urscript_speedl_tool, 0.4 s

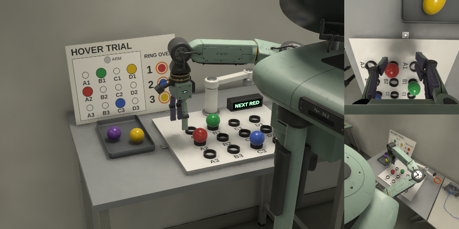R 18 688 1334, 1 100 -1, -33 1 94, 67. Base. Camera 789, -1 45 89, 100 2 0

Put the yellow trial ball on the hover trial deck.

speedl(in_tool([0.198, 0.118, -0.002, -0.01, 0.01, 0.00]), a=5)
rq_move(112)
set_base([0.000, 0.000, 0.000])
